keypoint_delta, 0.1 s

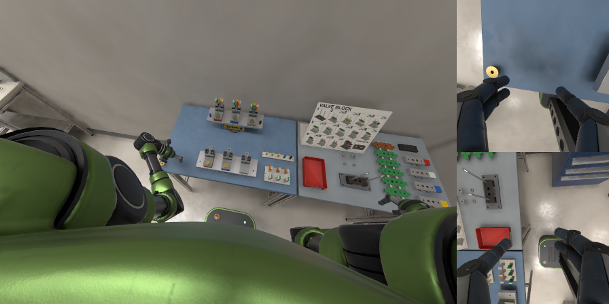R 598 626 38, 17 98 4, -12 6 -99, 69, tips 0 -44 146, 12 42 147, -12 42 147. L -341 871 366, -1 100 2, 100 1 -10, 74, tips 0 46 146, 12 -45 146, -12 -45 147. Base. Camera 962, 0 90 44, 100 0 0

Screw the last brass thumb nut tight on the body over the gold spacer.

R500500500500500505499500496t500500500i500500500m500500500 L423527509506500502496502489t500500500i500500500m500500500 B500500500
